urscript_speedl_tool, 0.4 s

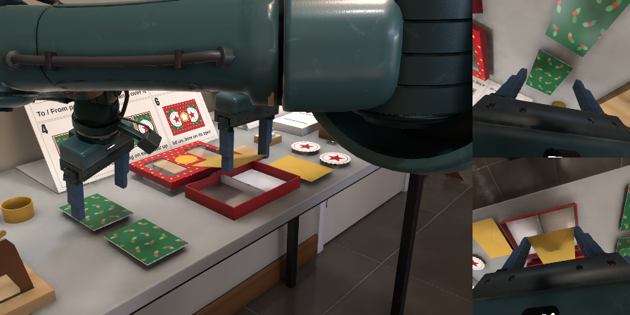R 15 311 779, -3 100 1, -70 -1 -71, 81. L -222 343 698, -14 96 24, -49 14 -86, 88. Base. Camera 398, 0 37 93, 100 1 0

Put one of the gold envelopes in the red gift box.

speedl(in_tool([0.024, 0.037, 0.033, 0.00, 0.04, 0.00]), a=5) # right
rq_move(75) # right
speedl(in_tool([0.018, 0.000, 0.001, -0.18, -0.04, 0.49]), a=5) # left
rq_move(51) # left
set_base([0.000, 0.000, 0.000])
